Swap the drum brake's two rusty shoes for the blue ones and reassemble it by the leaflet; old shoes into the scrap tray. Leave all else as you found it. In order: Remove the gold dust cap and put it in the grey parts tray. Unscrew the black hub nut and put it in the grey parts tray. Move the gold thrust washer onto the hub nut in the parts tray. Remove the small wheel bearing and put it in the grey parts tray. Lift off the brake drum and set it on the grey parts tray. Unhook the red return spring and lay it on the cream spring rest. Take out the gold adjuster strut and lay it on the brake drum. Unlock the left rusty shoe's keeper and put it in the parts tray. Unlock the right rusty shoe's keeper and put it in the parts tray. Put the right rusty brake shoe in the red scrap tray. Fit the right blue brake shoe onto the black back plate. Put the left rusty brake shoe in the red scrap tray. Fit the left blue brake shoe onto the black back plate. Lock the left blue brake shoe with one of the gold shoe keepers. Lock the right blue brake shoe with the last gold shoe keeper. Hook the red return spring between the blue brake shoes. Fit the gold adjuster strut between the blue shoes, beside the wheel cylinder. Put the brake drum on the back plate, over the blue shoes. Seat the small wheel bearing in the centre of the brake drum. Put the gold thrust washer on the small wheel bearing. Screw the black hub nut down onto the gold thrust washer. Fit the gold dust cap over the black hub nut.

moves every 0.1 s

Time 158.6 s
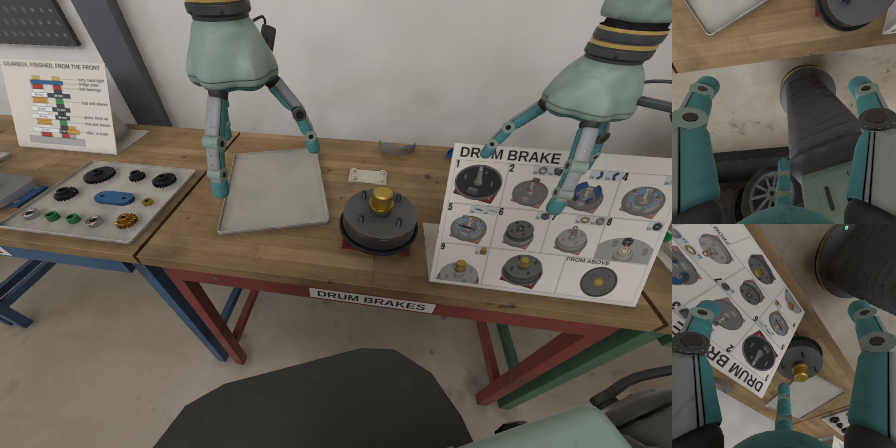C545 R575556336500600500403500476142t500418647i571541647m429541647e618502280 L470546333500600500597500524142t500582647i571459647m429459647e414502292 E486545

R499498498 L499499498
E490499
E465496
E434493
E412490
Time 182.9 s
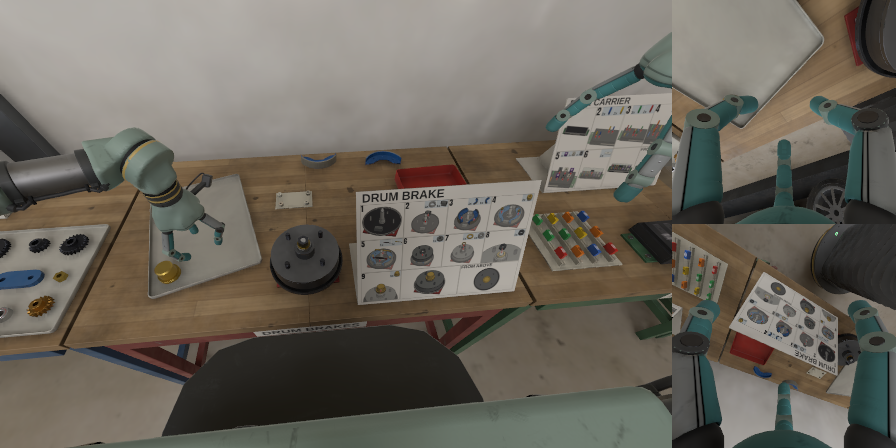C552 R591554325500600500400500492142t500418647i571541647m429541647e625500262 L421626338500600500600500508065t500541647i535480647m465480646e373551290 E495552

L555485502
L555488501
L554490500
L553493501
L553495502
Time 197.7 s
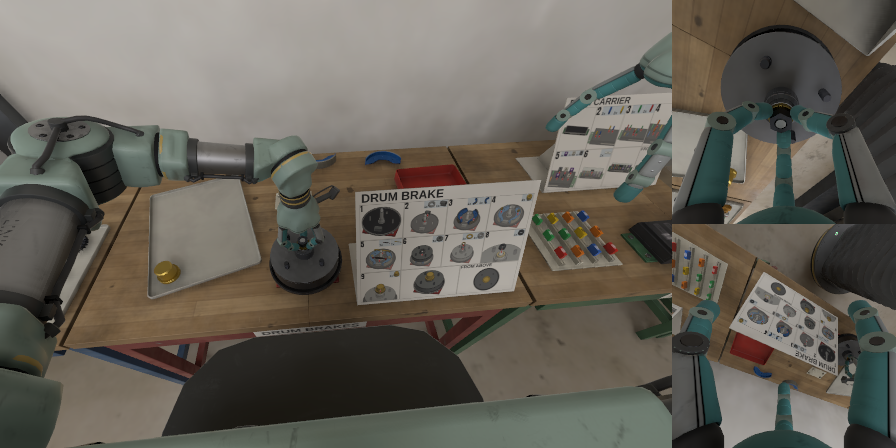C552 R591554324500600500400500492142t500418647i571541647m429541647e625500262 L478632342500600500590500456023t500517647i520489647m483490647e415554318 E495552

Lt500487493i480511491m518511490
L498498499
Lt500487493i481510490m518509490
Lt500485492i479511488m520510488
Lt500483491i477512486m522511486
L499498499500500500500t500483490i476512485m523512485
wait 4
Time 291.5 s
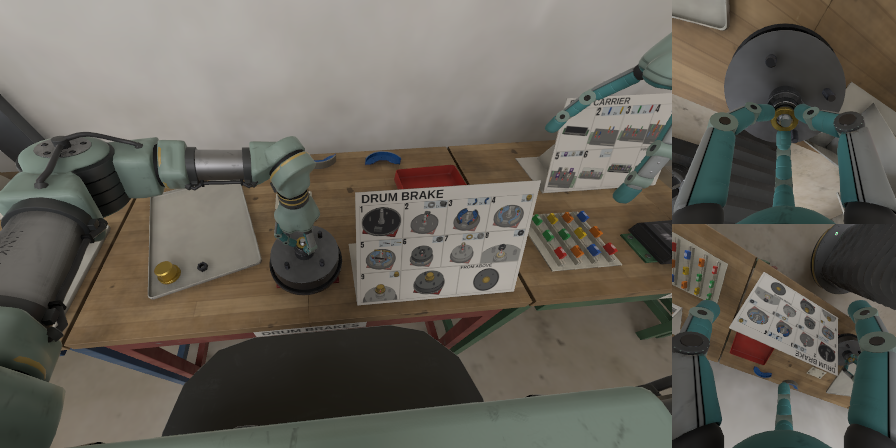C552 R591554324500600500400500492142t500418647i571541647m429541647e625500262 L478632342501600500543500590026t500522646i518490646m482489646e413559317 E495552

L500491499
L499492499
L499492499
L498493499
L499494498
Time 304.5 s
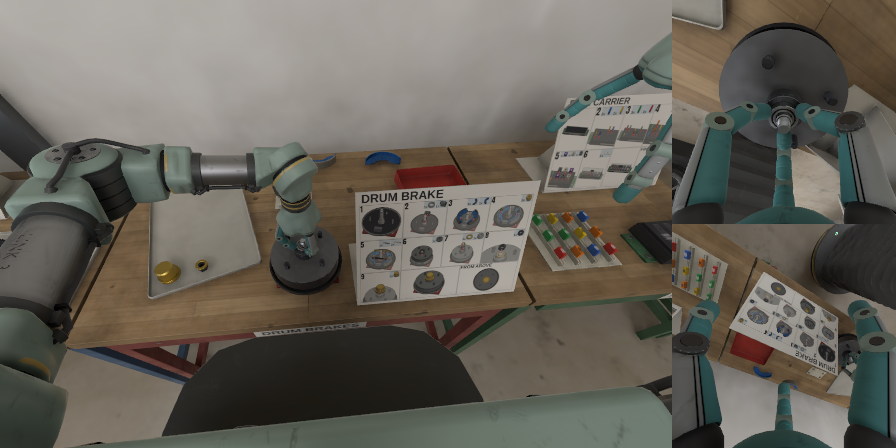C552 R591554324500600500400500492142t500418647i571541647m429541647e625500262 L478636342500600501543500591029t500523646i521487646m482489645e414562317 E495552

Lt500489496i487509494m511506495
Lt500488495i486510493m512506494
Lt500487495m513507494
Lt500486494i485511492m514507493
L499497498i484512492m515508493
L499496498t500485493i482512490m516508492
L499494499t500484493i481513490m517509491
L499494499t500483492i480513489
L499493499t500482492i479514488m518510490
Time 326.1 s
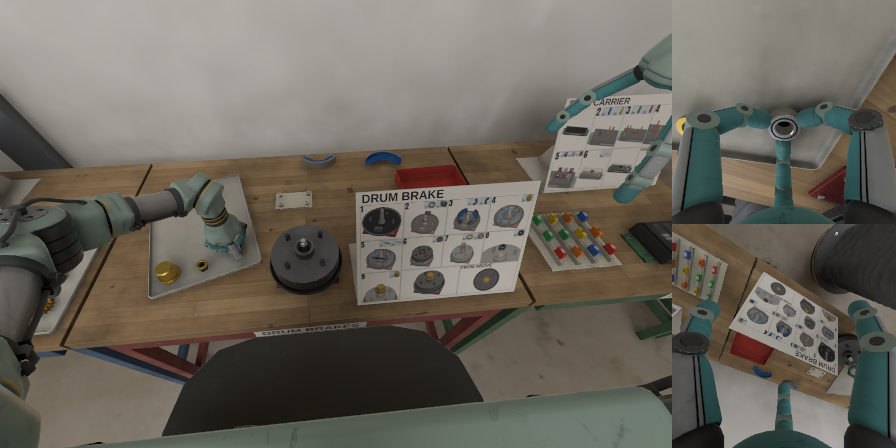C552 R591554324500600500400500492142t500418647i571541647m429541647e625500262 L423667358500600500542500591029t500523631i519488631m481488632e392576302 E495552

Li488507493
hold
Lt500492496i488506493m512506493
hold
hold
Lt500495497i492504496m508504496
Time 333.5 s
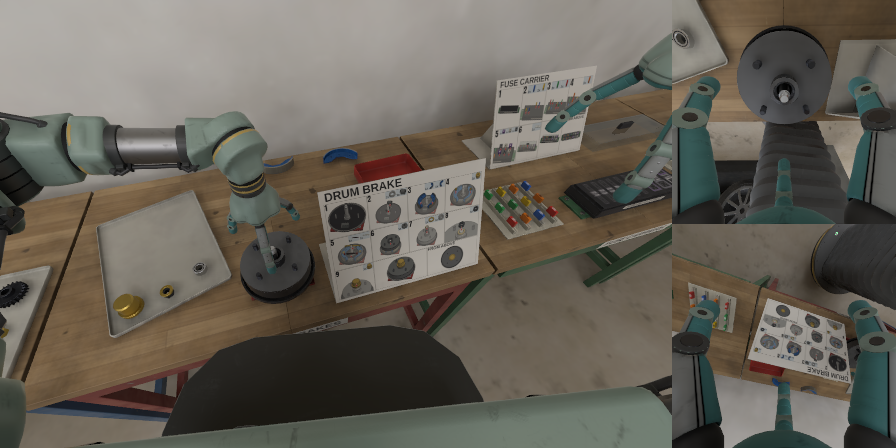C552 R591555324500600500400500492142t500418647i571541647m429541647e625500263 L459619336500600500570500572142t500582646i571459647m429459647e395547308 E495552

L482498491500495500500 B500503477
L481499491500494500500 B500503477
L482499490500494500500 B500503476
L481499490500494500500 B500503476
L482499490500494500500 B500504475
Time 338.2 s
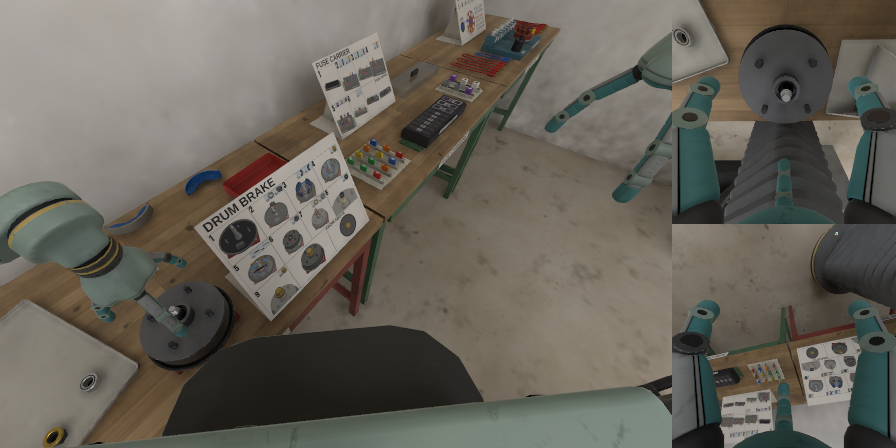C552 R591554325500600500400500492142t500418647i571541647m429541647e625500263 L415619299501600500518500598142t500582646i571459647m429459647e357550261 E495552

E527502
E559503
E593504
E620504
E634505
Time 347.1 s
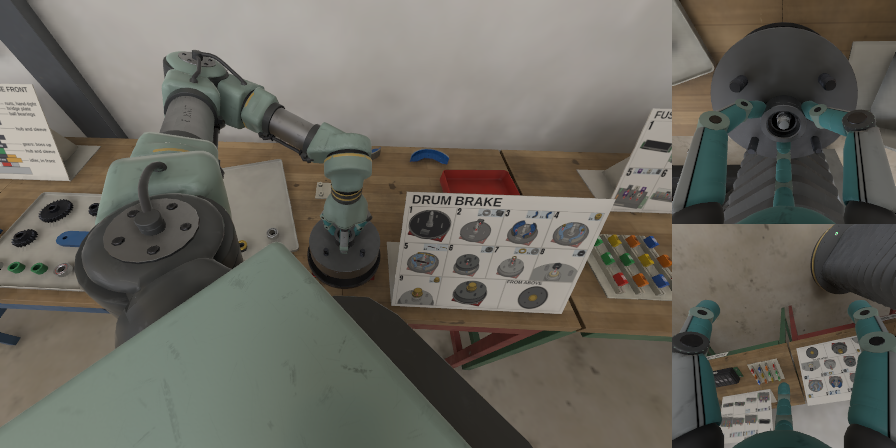C554 R628554213500600500433500575142t500418647i571541647m429541647e599499148 L503633339500600500590500544042t500529646i526484646m476486646e439556362 E548554

L499485498
L500485498
L500484499
L500484499
L499485499
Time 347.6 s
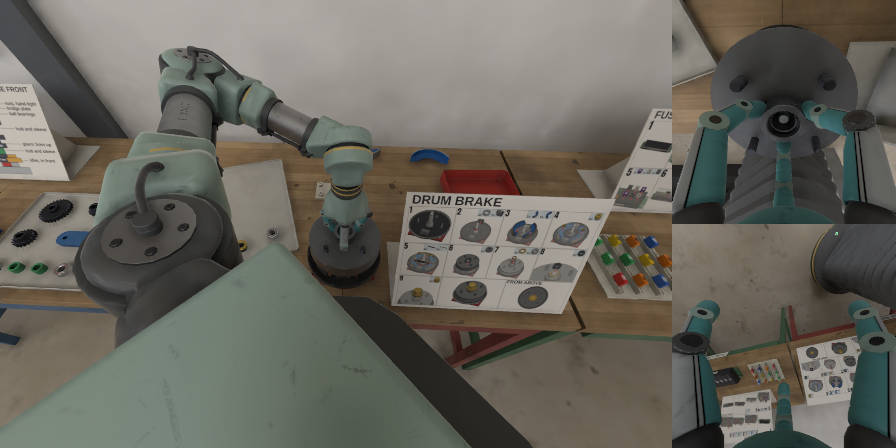C554 R628554213500600500433500575142t500418647i571541647m429541647e599499148 L503630339500600500590500544042t500529646i526484646m476486646e438555362 E548554

L499485498
L500485498
L500485498
L500485498
L499484498
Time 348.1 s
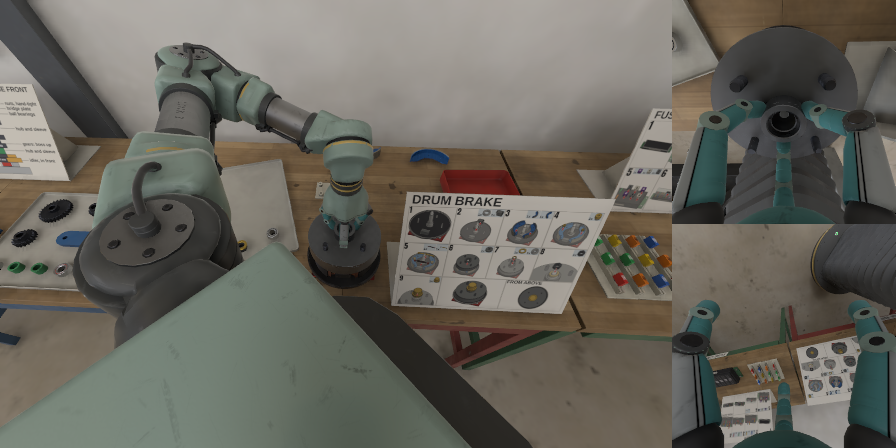C554 R628554213500600500433500575142t500418647i571541647m429541647e599499148 L503627339500600500590500544042t500529646i526484646m476486646e438554362 E548554

L499484498e500490501
L499484499
L500484499
L500484498
L500484498
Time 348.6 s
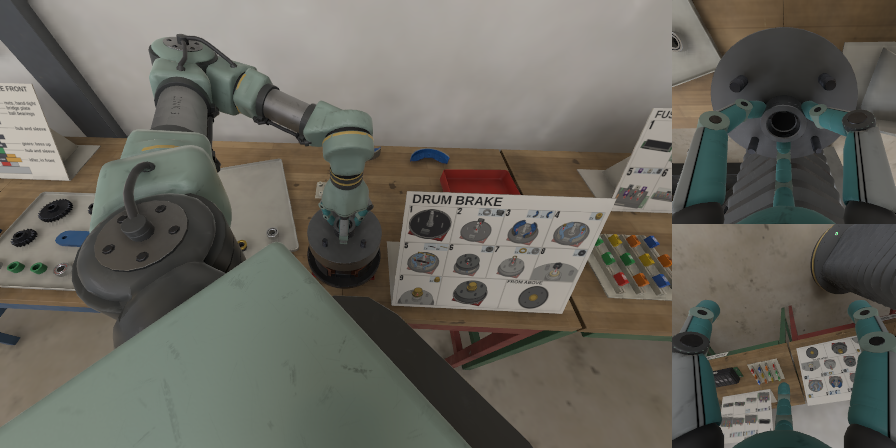C554 R628553213500600500433500575142t500418647i571541647m429541647e599499148 L503623339500600500590500544042t500529646i525484646m476486646e437551362 E548554

L500484498
L500484498
L500484498
L500485498
L500485498
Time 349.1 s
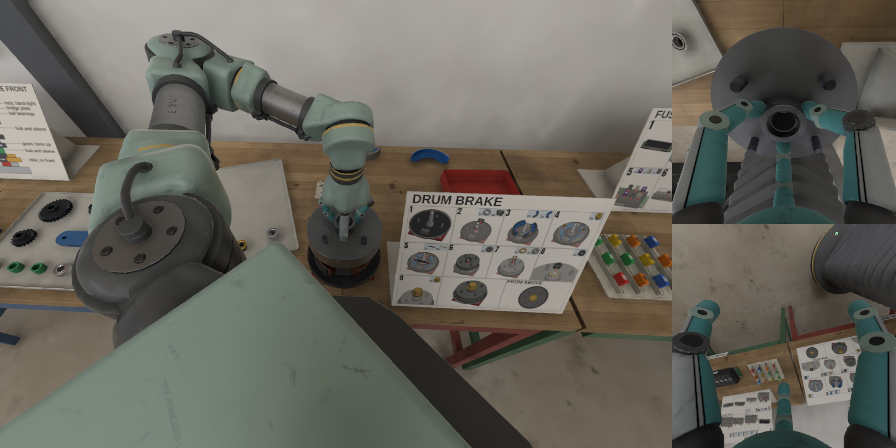C554 R628553213500600500433500575142t500418647i571541647m429541647e599499148 L503620340500600500590500544042t500529646i525484646m476486646e437550362 E548554

L500484497
L500484497
L500484498
L499484498
L499484498
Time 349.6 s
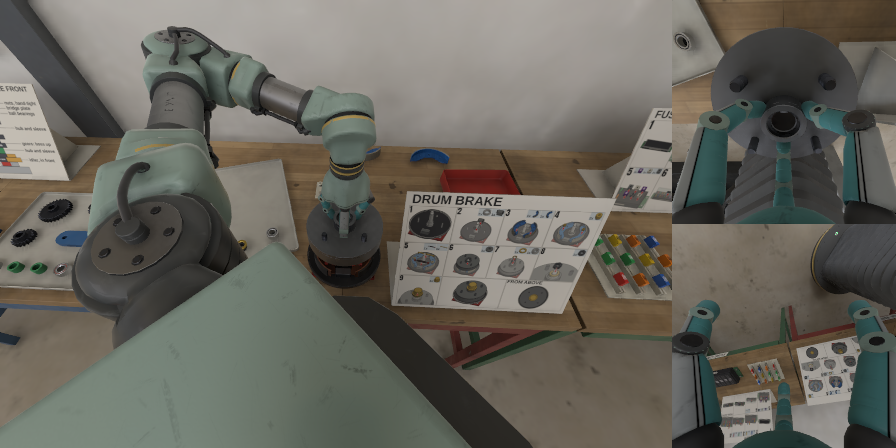C554 R628553213500600500433500575142t500418647i571541647m429541647e599499148 L502617339500600500590500544042t500529646i525484646m476486646e437548362 E548554

L500484498
L500484498
L500484498
L500484498
L500484498
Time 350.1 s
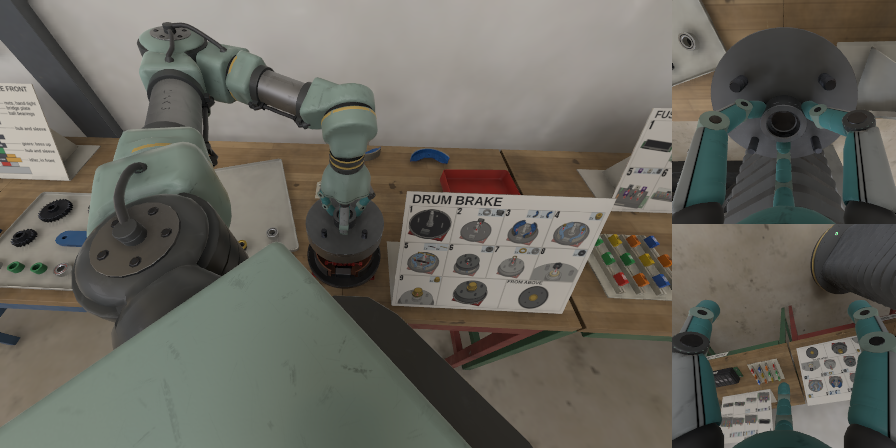C554 R628553213500600500433500575142t500418647i571541647m429541647e599499148 L503614339500600500590500544042t500529646i525484646m476486646e436547362 E548554

L500484498
L500484498
L500484498
L500484498
L500484497
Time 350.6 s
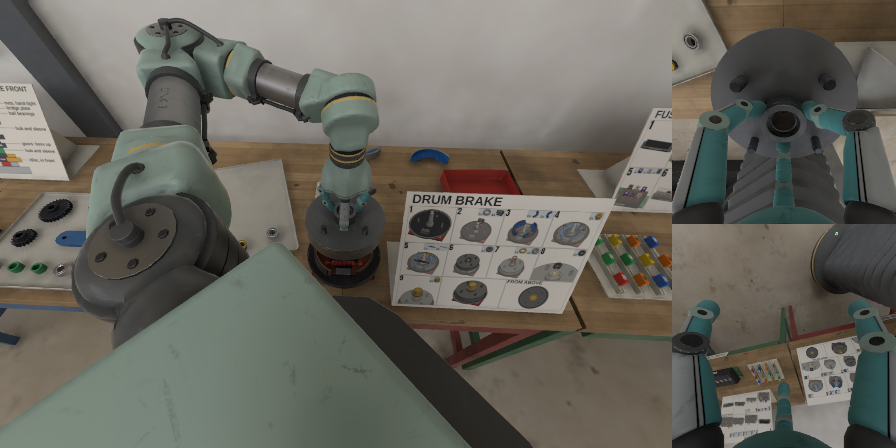C554 R628553213500600500433500575142t500418647i571541647m429541647e599499148 L503611340500600500590500544042t500529646i525484646m476486646e436546362 E548554

L500484497
L500484497
L500485498
L500485498
L500485498
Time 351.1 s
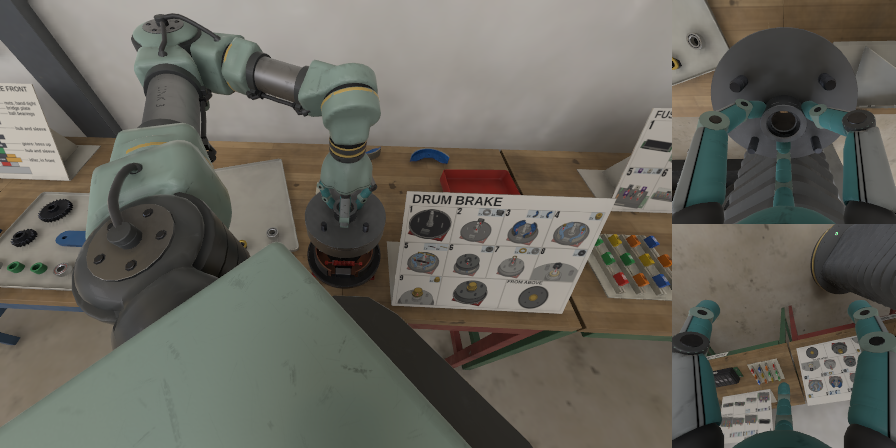C554 R628553213500600500433500575142t500418647i571541647m429541647e599499148 L503608339500600500590500544042t500529646i525484646m476486646e436545362 E548554

L500485498
L500485498
hold
hold
hold
hold
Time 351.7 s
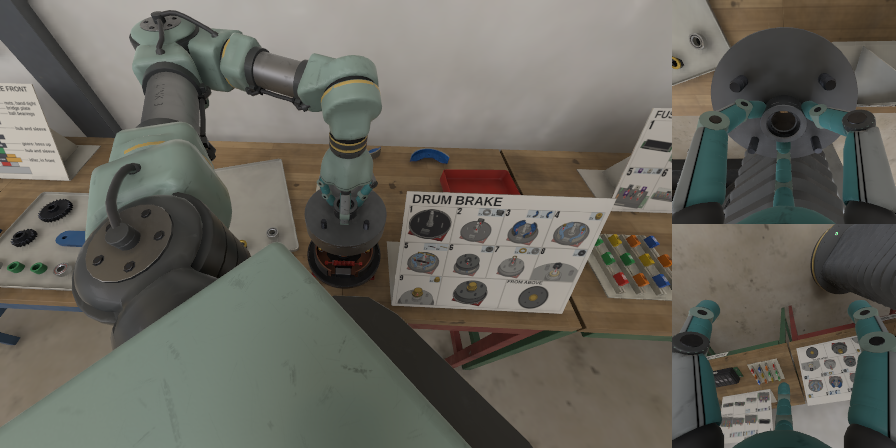C554 R628553213500600500433500575142t500418647i571541647m429541647e599499148 L503606339500600500590500544042t500529646i525484646m476486646e436544362 E548554

L494491501
L488491504
L480491509
L474492513
L471492515
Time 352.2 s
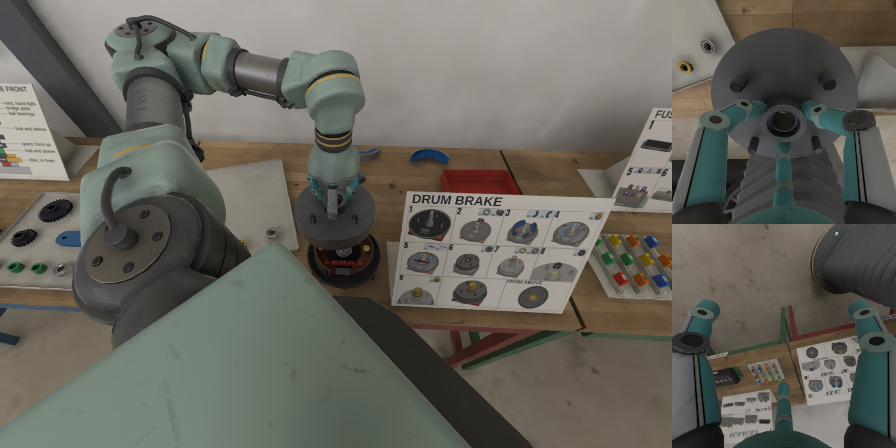C554 R628553213500600500433500575142t500418647i571541647m429541647e599499148 L496606344500600500590500544042t500529646i525484647m476486646e428545359 E548554

L470492516
L471491515
L472491515
L473491514
L473491514
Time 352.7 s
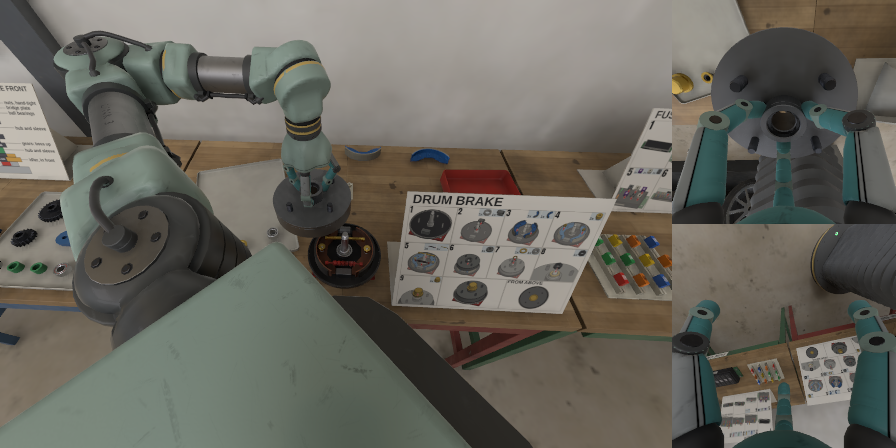C554 R628553213500600500433500575142t500418647i571541647m429541647e599499148 L483606351500600500590500544042t500529646i525484647m476486646e414547351 E548554

L472492514
L472493515
L471494515
L472494515
L471495514
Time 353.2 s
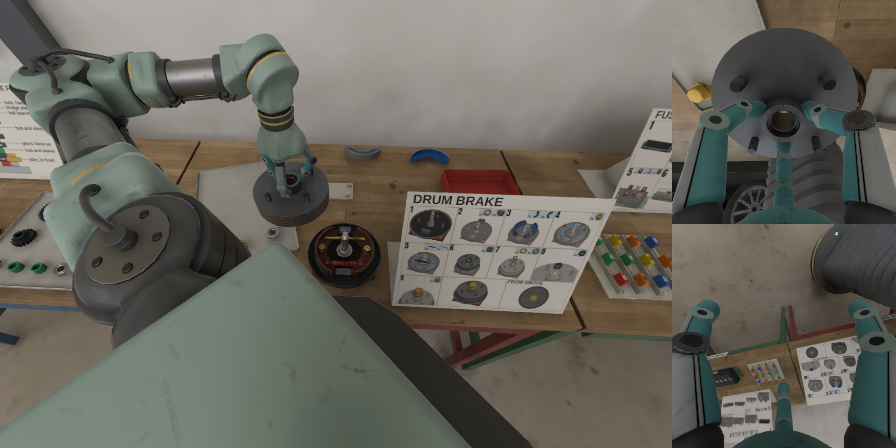C554 R628553213500600500433500575142t500418647i571541647m429541647e599499148 L471607359500600500590500544042t500529646i525484647m476486646e403550342 E548554

L471495514
L471496513
L471497513
L471498513
L471499514e489503486
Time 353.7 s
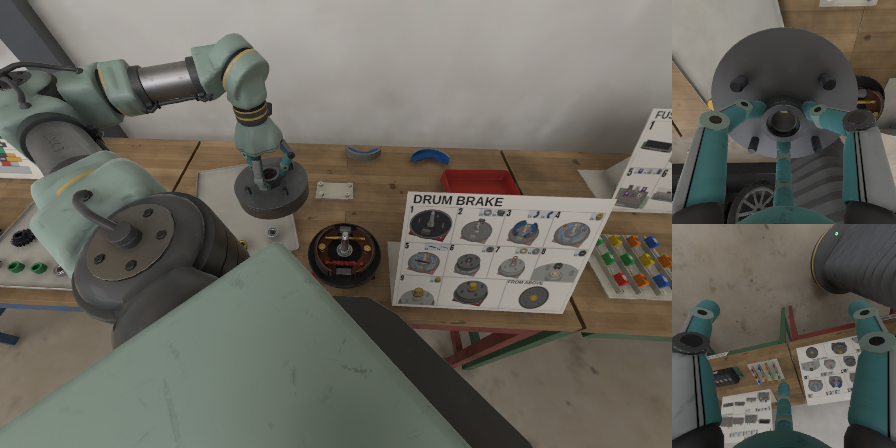C554 R628553213500600500433500575142t500418647i571541647m429541647e600499148 L458609366500600500590500544042t500529646i525484647m476486646e396551334 E548554

L472499514e491505488
L473499514
L472499513
L472500514
L472499514
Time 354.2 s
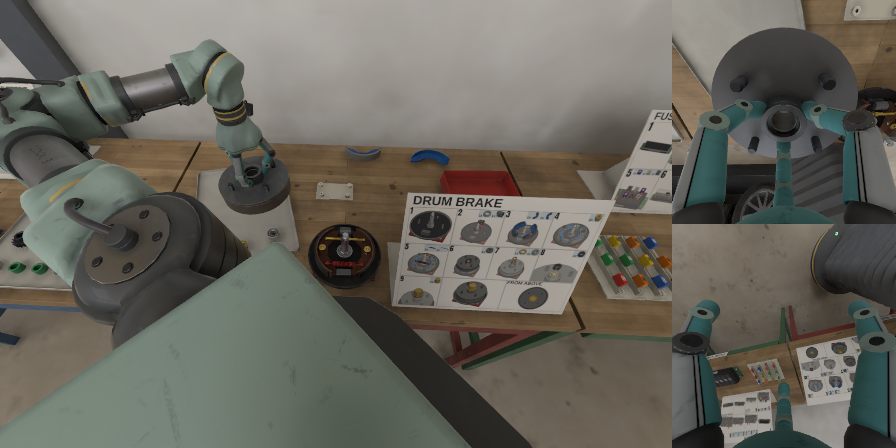C554 R629554213500600500433500575142t500418647i571541647m429541647e600500148 L445614373500600500590500544042t500529646i525484647m476486646e391553328 E548554

L473498515
L473498514
L473499513
L472499513
L471500513e499503498
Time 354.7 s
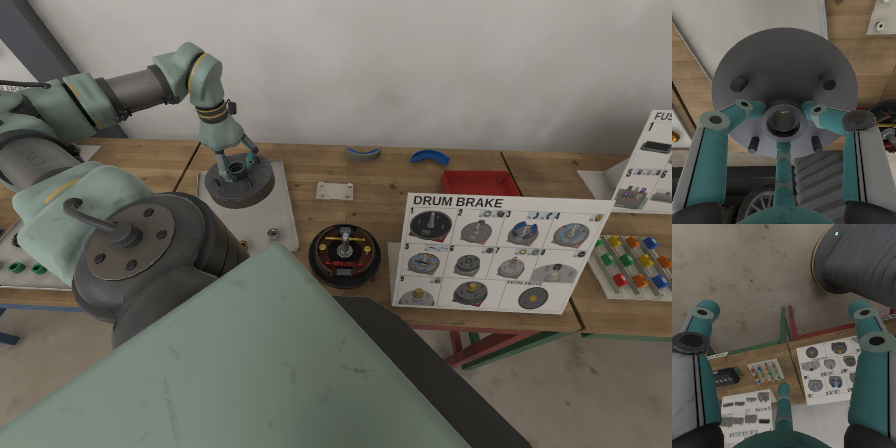C554 R629554213500600500433500575142t500418647i571541647m429541647e600500148 L433618380500600500590500544042t500529646i525484647m476486646e389553325 E548554

L472501513e500504500
L473503513e501504501
L474505513e501501502
L475508512
L478512510
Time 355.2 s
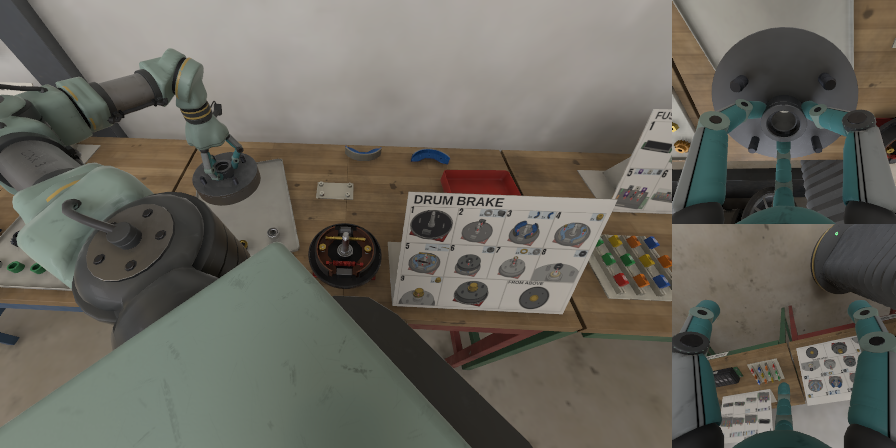C554 R629553213500600500433500575142t500418647i571541647m429541647e600499148 L421623387500600500590500544042t500529646i525484646m476486646e389553325 E548554

L481515508
L484516507
L486519505
L490521503
L493522501
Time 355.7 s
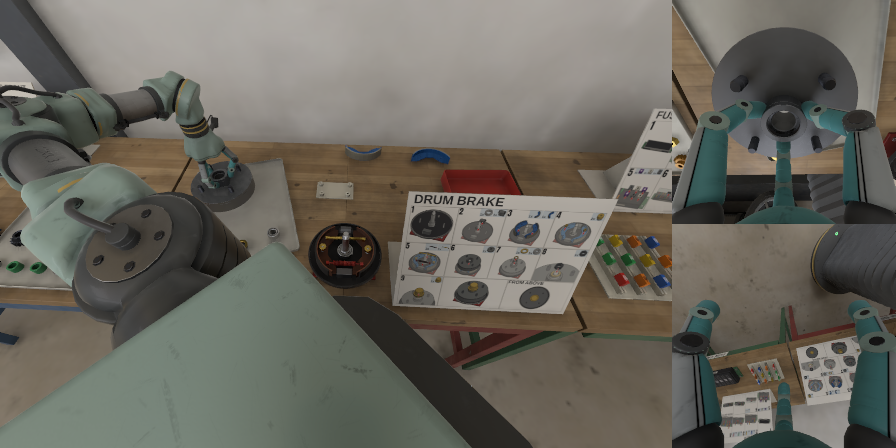C554 R629553213500600500433500575142t500418647i571541647m429541647e600499148 L415636391500600499590500544042t500529646i525484647m476486646e391555327 E548554

L496523499e506506507
L498523498e506507507
L500518498
L501511499
L500502498
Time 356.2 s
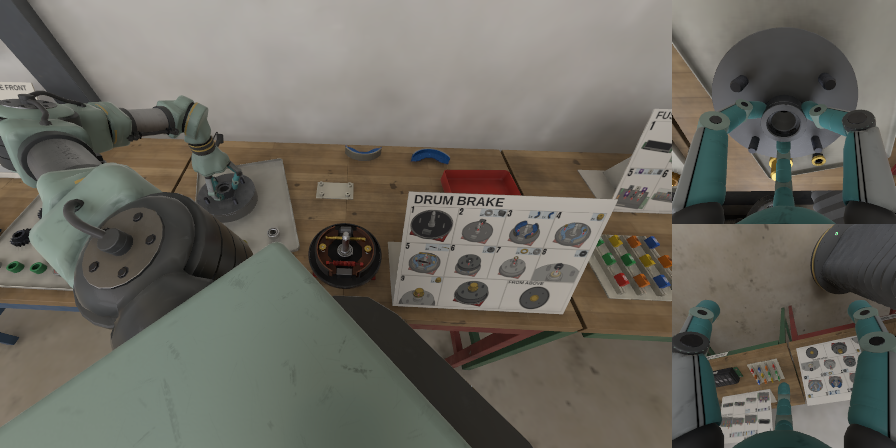C554 R629553213500600500433500575142t500418647i571541647m429541647e600499148 L414648391500600500590500544042t500529646i525484647m476486646e393557330 E548554

hold
hold
L501490498
hold
hold
hold
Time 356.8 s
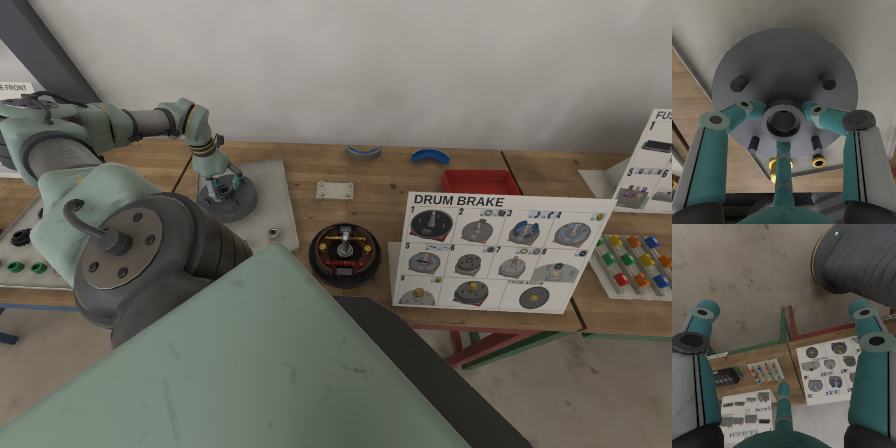C554 R629553213500600500433500575142t500418647i571541647m429541647e600499148 L414649391500600500590500544042t500529646i525484647m476486646e394557330 E548554

L501492498e503493505
L501493498
L501494498
L501494498
L500494498e503495505
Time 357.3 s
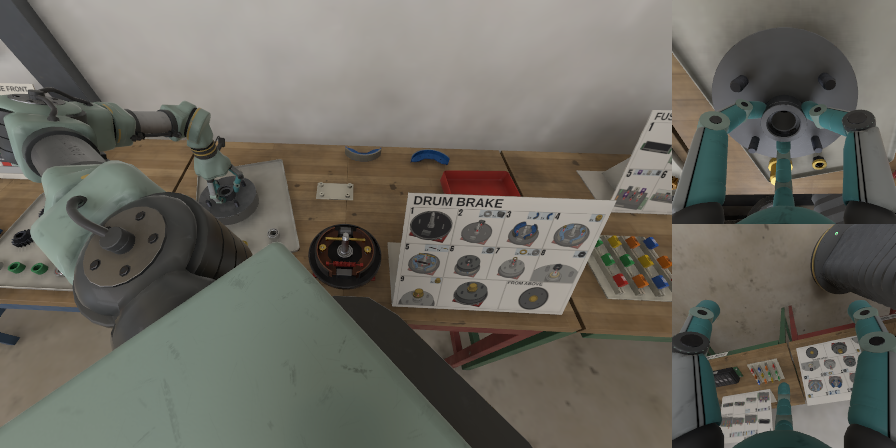C554 R629554213500600500433500575142t500418647i571541647m429541647e600500148 L414651391500600500590500544042t500529646i525484647m476486646e395557332 E548554

L501493499
L501493498
L501493499
L501493498e503495505
L500493498
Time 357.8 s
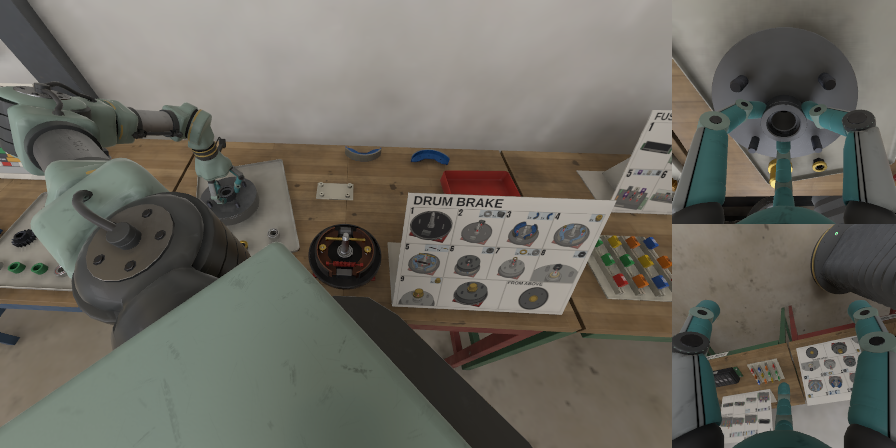C554 R629554213500600500433500575142t500418647i571541647m429541647e600500148 L414652391500600500590500544042t500529646i525484647m476486646e396555333 E548554

L501493498
L501493498
L501493499
L501494499e504494506
L501494499
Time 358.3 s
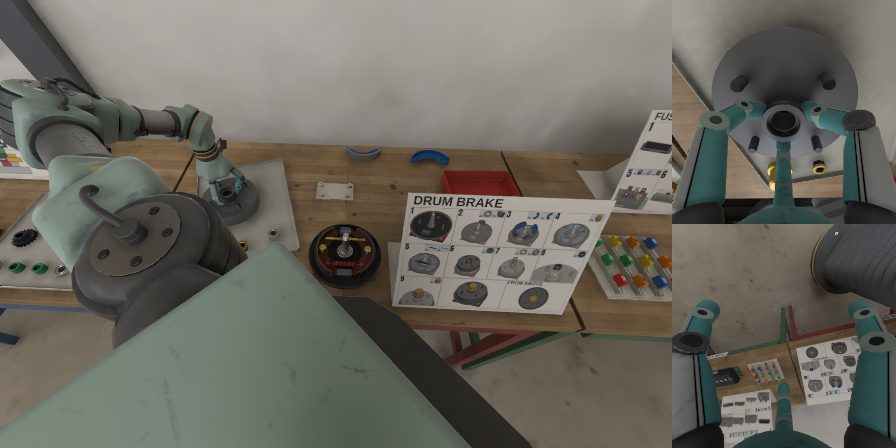C554 R629554213500600500433500575142t500418647i571541647m429541647e600500148 L414653392500600500590500544042t500529646i525484646m476486646e397554335 E548554

L501494498500500501500
L500494498
L500494498
L500495497
L500496497
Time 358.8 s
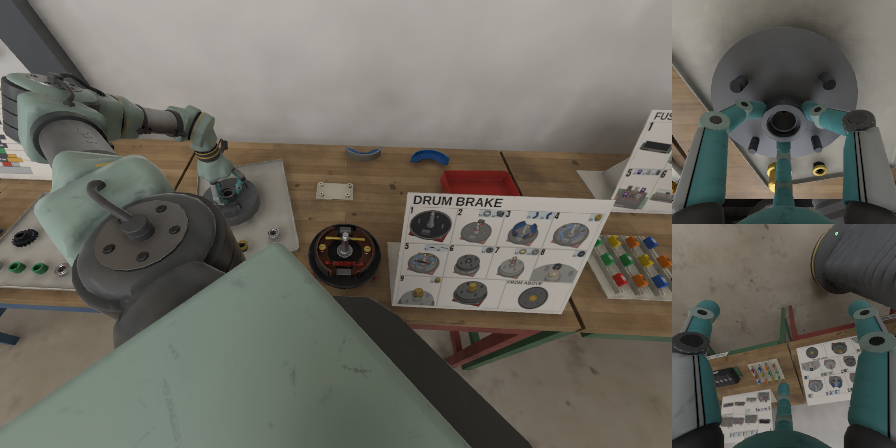C554 R629554213500600500433500575142t500418647i571541647m429541647e600500148 L414654392499600500590501544042t500529646i525484646m476486646e398553337 E548554

L500497498
L500498498
L500499498
L500491498
hold
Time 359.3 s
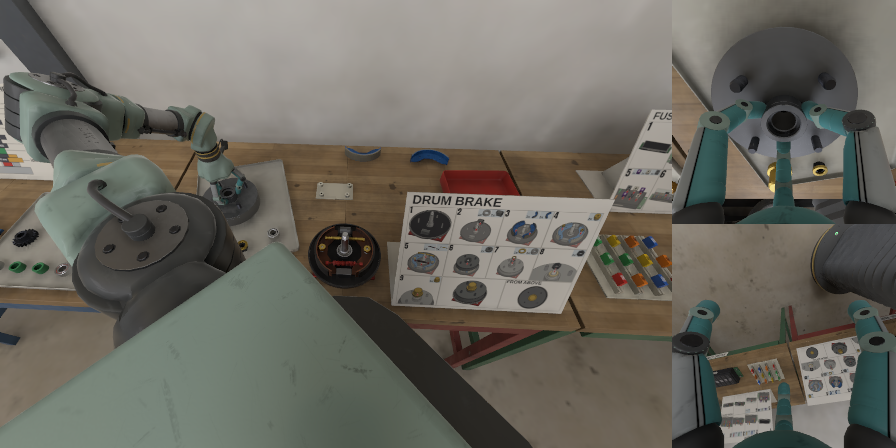C554 R629554214500600500433500575142t500418647i571541647m429541647e600499149 L414654392499600500590501544042t500530646i525484646m476486646e398553338 E548554

hold
hold
hold
hold
L500492497
L500493497
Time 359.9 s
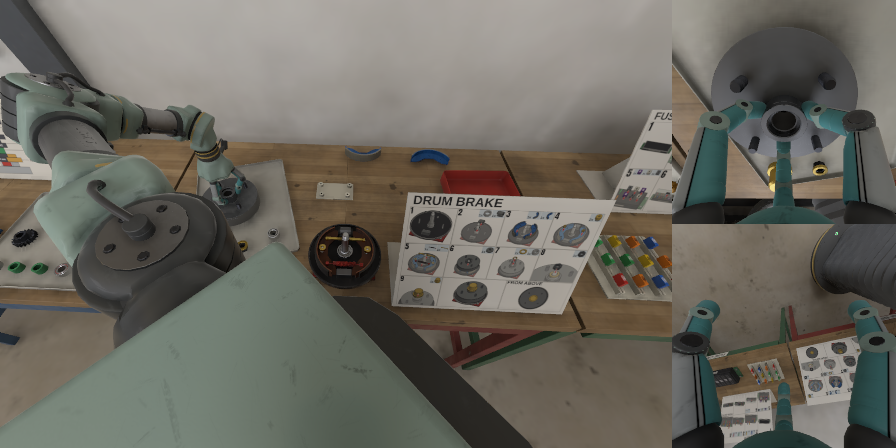C554 R629554213500600500433500575142t500418647i571541647m429541647e600500148 L414653392499600500590501544042t500530646i525484646m476486646e398553337 E548554

L500494497
L500495497
L500496497
hold
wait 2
L500491498500500500500
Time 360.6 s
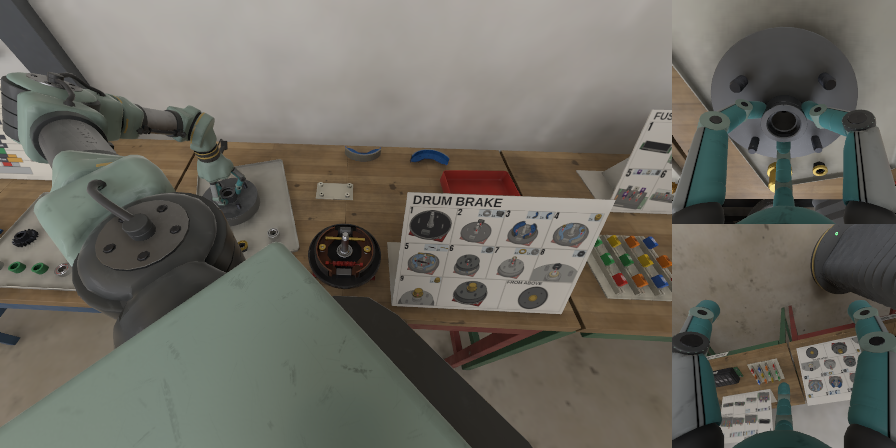C554 R629554213500600500433500575142t500418647i571541647m429541647e600500148 L414654392499600500590501544042t500530646i525484646m476486646e398553337 E548554

hold
hold
hold
L501490497
hold
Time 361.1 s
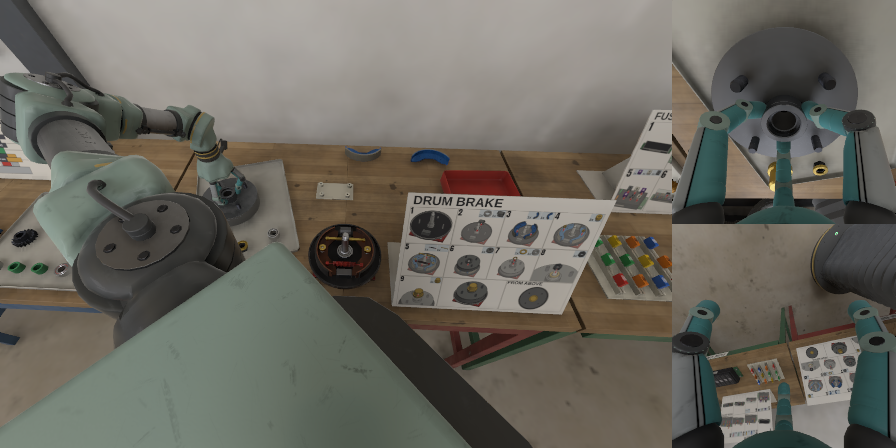C554 R629554213500600500433500575142t500418647i571541647m429541647e600500148 L414653391499600500590501544042t500530646i525484646m476486646e398553336 E548554

hold
hold
hold
L501497498t500480492i475515487m524514487
Lt500501500i499500500m501500500
Lt500502500i501500500m499499500
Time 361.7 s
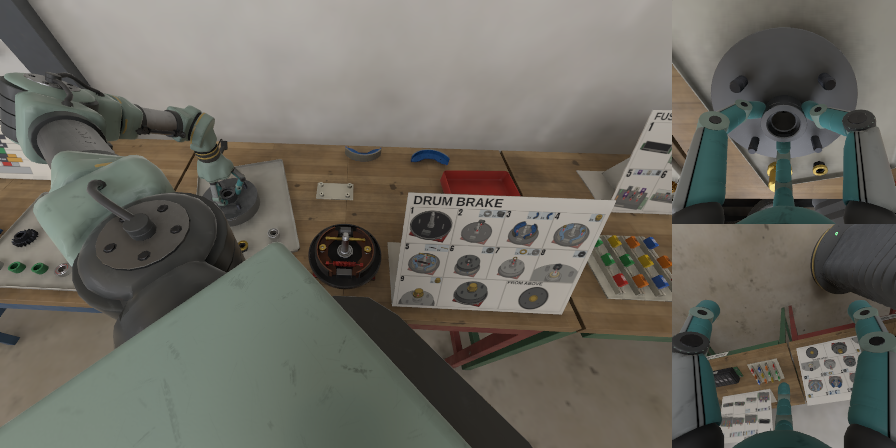C554 R629554213500600500433500575142t500418647i571541647m429541647e600500148 L414653392499600500590501544044t500530646i526483647m475485646e398553337 E548554

Lt500503500i502499500m498499500
Lt500503500i502499500m497499500
Lt500507500i506497499m492496500
Lt500509500i510496499m490495500
Li508497499m491496500
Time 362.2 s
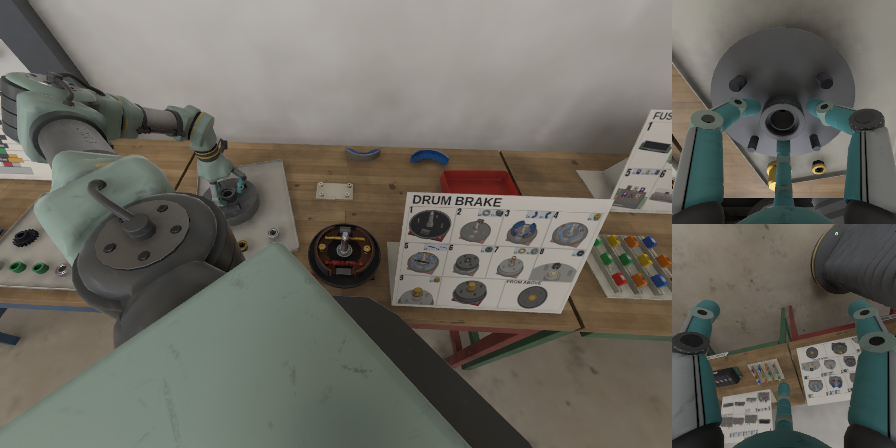C554 R629554214500600500433500575142t500418647i571541647m429541647e600499149 L414653392499600500590501544060t500539646i533480647m468481647e398553337 E548554

Lt500504500i504499500
hold
hold
hold
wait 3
L499498500
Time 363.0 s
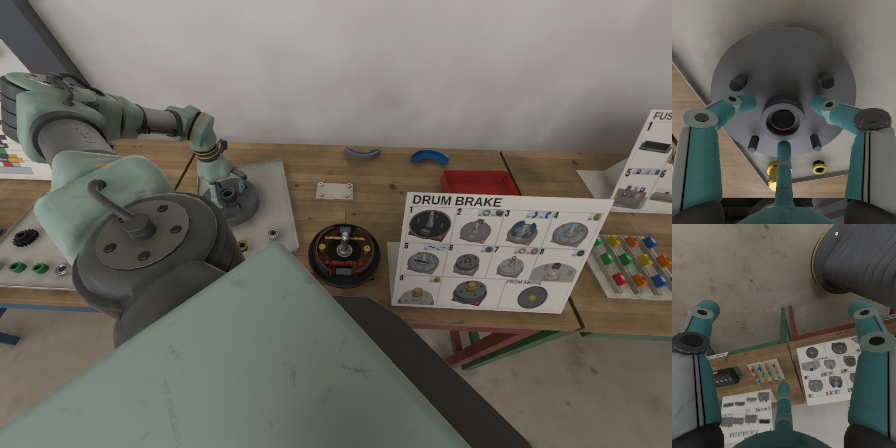C554 R629554214500600500433500575142t500418647i571541647m429541647e600499149 L414653392499600500590501544069t500542646i537479647m463479646e398553337 E548554

hold
hold
hold
L500491499t500496500i496502500m504502500
L501482499i493504499m506503499
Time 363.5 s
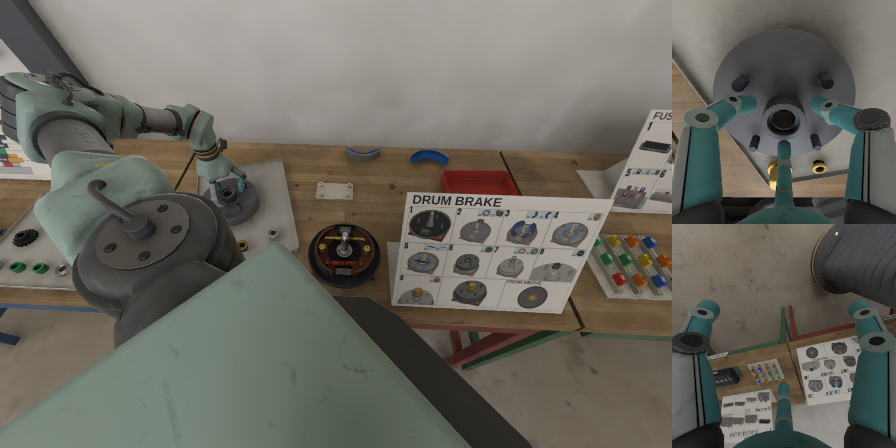C554 R629554214500600500433500575142t500418647i571541647m429541647e600499149 L414652392499600500590501544066t500540646i536479647m465480646e398553337 E548554

L503467498t500483496i478513493m522513493
L507456496500499499500t500496500i494503499m505503499
L516452491500494499500t500503501i504497501m496498501
L526456487500489500500i510494503m490494503
L536465483500486500500t500504501m494496502e495498493
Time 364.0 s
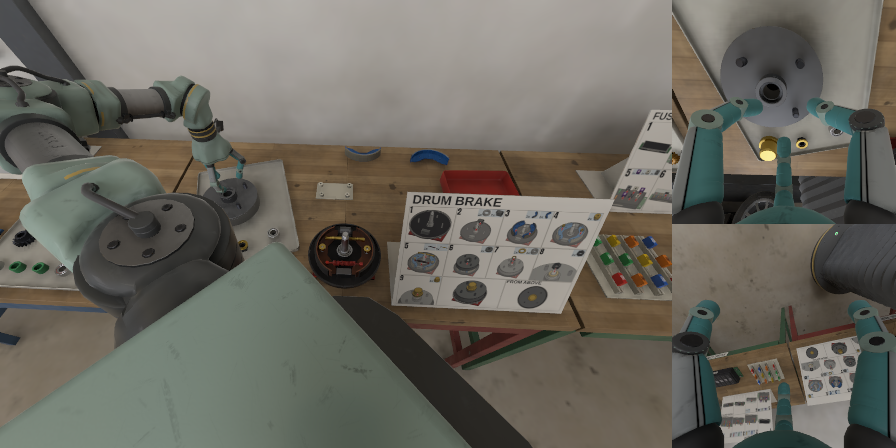C554 R629554214500600500433500575142t500418647i571541647m429541647e600499149 L421634390500600500586500551057t500538646i531482646m469482646e392549331 E548554

L543475481500485500500e499501499
L547483479500484500500e502502503
L549487478500484500500e506501508
L550488478499485500500e509501512
L549488478499485499500
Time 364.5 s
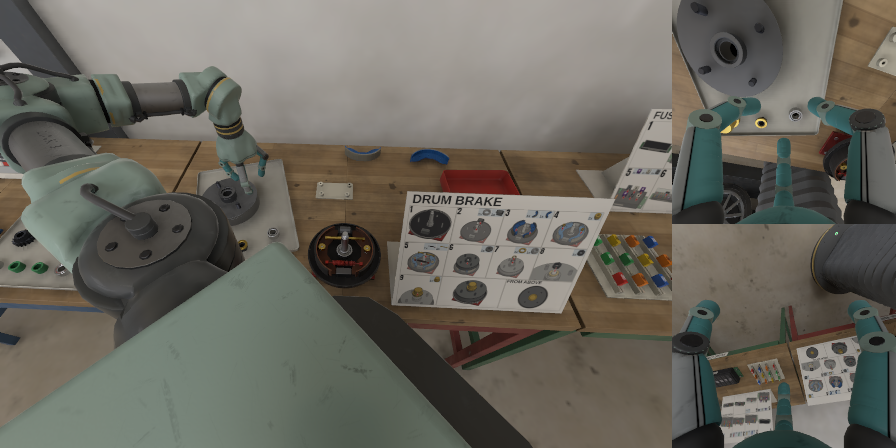C554 R629554214500600500433500575142t500418647i571541647m429541647e600499149 L441627381500600500572500570060t500538647i532481646m467481647e393549332 E548554

L549488478499485499500
L548489477500484500500
L549491477500485500500
L548492476500484500500
L548493476500485499500
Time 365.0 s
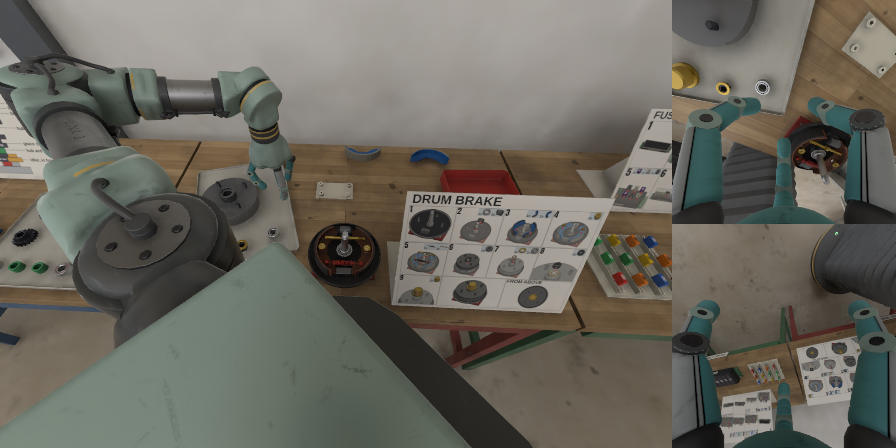C554 R628554214500600500433500575142t500418647i571541647m429541647e599499149 L463623371500600500553500585060t500538647i532481646m467481647e400550340 E548554

L549494476500484499500
L549496476500485499500
L549497476499484500500
L549499475499485500500e542498530
Re501497501 L550499476500484500500e546498529
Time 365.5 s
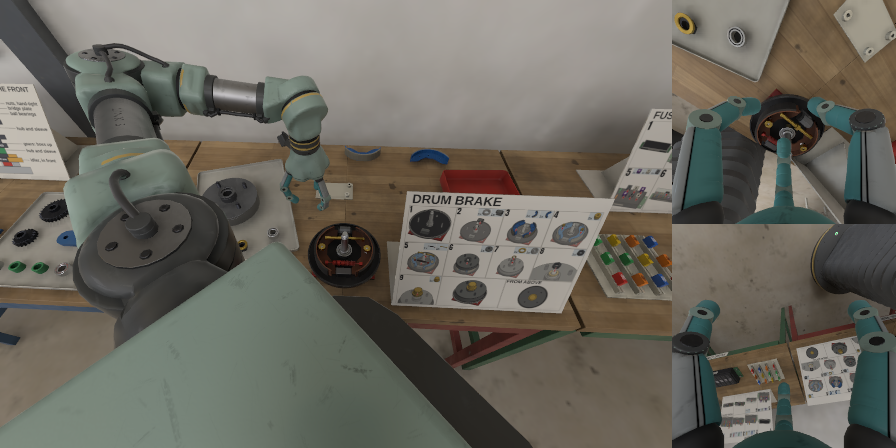C554 R628554214500600500433500574142t500418647i571541647m429541647e599500149 L485623361500600500532500595060t500538647i532481646m467481647e414551352 E548554

L550499476500485499500e549498527
L548499476500484499500e549501524
L539498479500484499500
L528497484500485500500
L515498490500490500500
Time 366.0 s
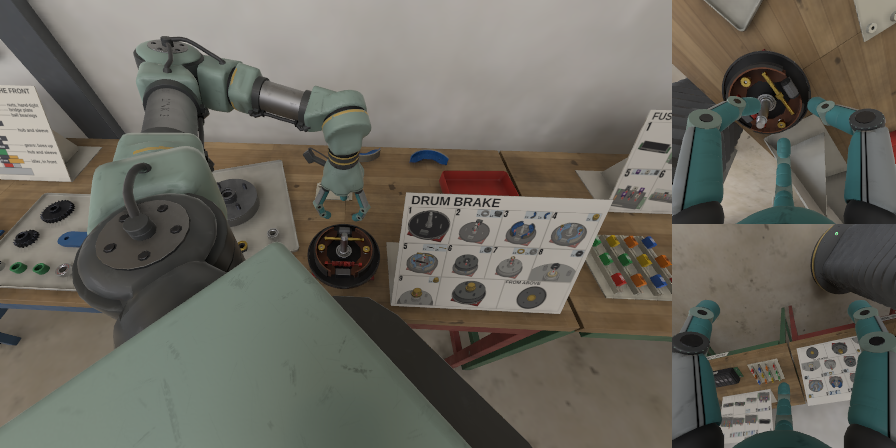C554 R628555214500600500433500575142t500418647i571541647m429541647e599499149 L502623352500600500509500600060t500538647i532481646m467481647e432551361 E548554

hold
hold
hold
hold
hold
hold
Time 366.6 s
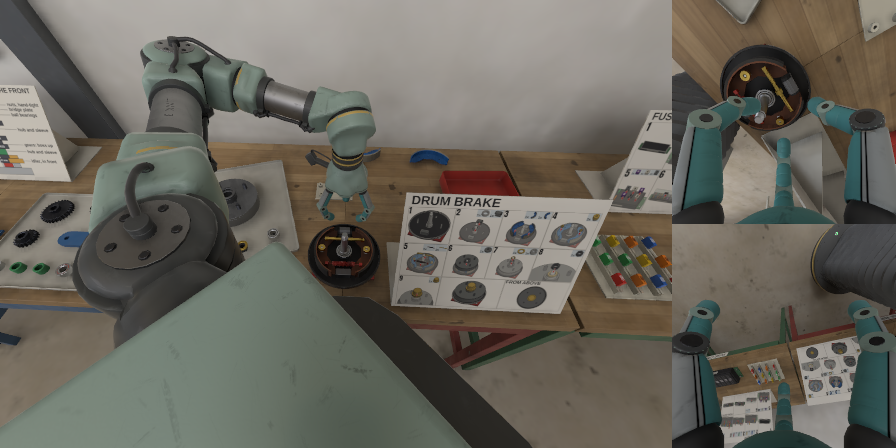C554 R628555214500600500433500575142t500418647i571541647m429541647e599500149 L503623352500600500507500600060t500538647i532481646m467481647e435551362 E548554

hold
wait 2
Re499503503 L499499495500493500500t500495500i496502500m504503500e501506500
L499500490500485500500
L499501485500480500500t500496499i496503499m505503499
L500500484500479500500t500485495i481511493m519511493
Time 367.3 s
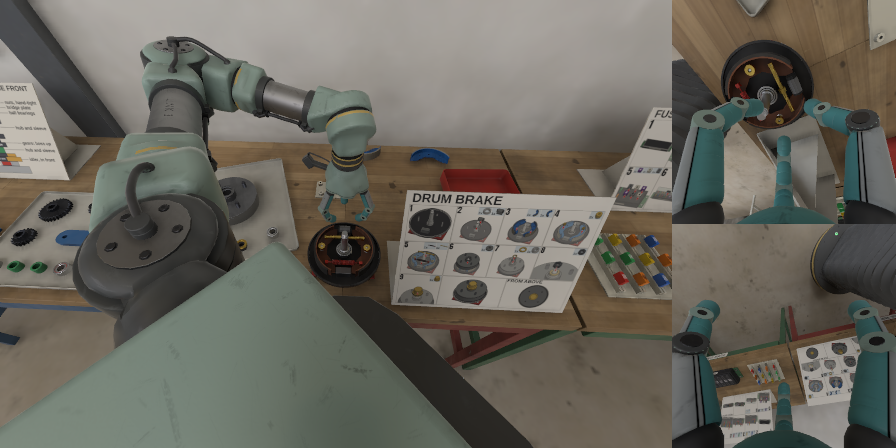C554 R628553214500600500433500575142t500418647i571541647m429541647e599499149 L503622349500600500493500600051t500534646i529483646m471483646e435552362 E548554

L500500484500479500500t500495499i495503499m506503498
L499500485499479500500t500503502i504498502m496498502
L499500484499479500500t500508503m490494504
L499500484500479499500
L499501484500479500500
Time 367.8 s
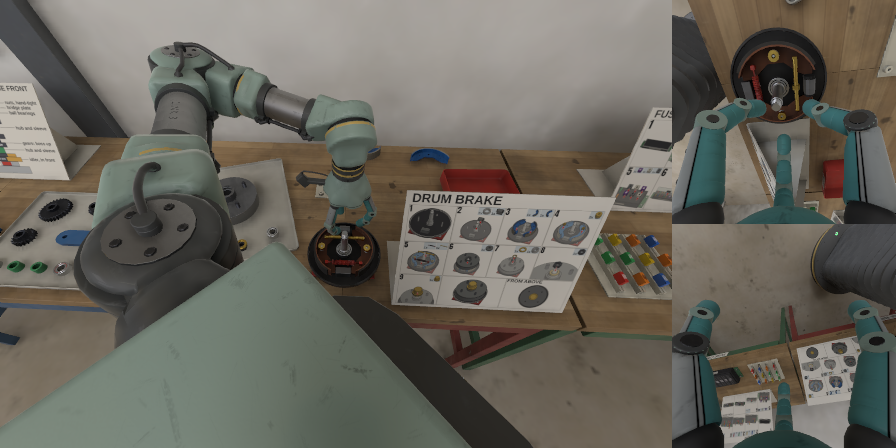C554 R628553214500600500433500575142t500418647i571541647m429541647e599499149 L503622342500600500461500592048t500533647i528484646m472484647e436554362 E548554

L498501484500479500500
L499500484500478500500
L499500484500479500500
L499500484500479500500
L499501484499479500500e507503502
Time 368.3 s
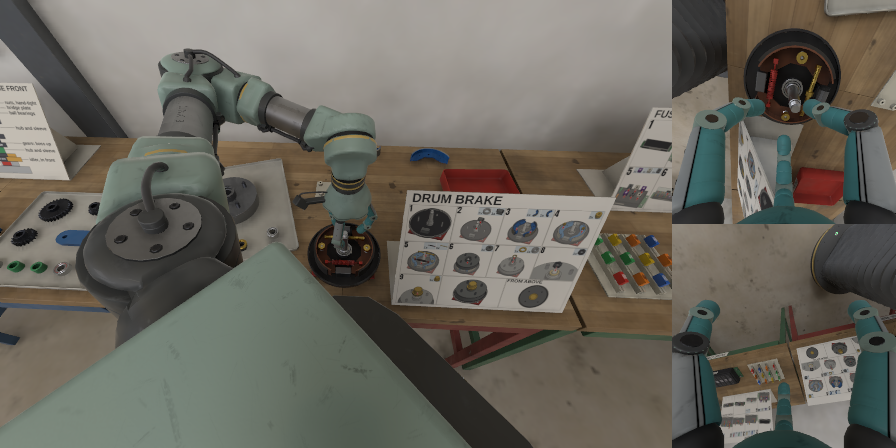C554 R628553214500600500433500575142t500418647i571541647m429541647e599499149 L503623336500600500434500575050t500533647i528484647m472484647e439556363 E548554

L499501484500479500500
L499501485500480500500
L498500490500486500500
L499500495
L499499498
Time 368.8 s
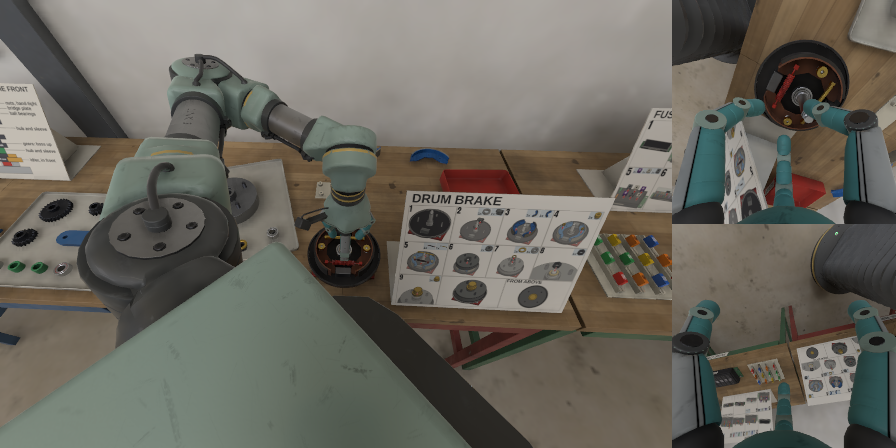C554 R628553214500600500433500575142t500418647i571541647m429541647e599499149 L503624331500600500417500556050t500533647i528484647m472484647e441558364 E548554

hold
hold
L498508501496500500500t500495500i496502500m505503500
L498516502492500500500
L497523503489500500500t500495500i496502500
L497524503489500500500t500496499i495503499m506503498
